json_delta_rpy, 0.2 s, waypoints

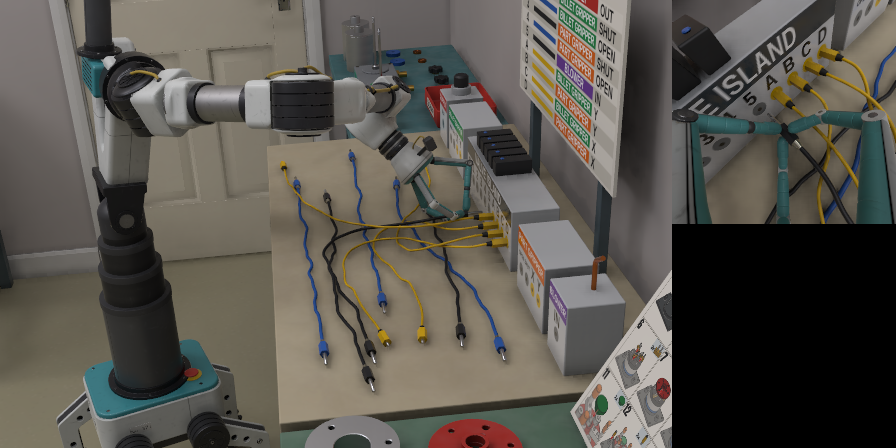R 616 -464 30, 49 -57 -66, -82 -5 -57, 12, tips 0 -10 166, 12 6 165, -12 5 165. Base. Camera -250 -1905 877, 33 83 -45, 91 -40 -6

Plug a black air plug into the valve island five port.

{"arm": {"position": {"x": 8.1, "y": -0.7, "z": 1.4}, "grip": 0.00, "thumb": {"thumb_x": 0.0, "thumb_y": 0.0, "thumb_z": 1.0}, "index": {"index_x": -17.0, "index_y": -3.2, "index_z": -9.1}, "middle": {"middle_x": 18.1, "middle_y": -2.1, "middle_z": -11.0}}, "base": {"forward": 0.0, "left": 0.1, "turn_left": 0.0}}
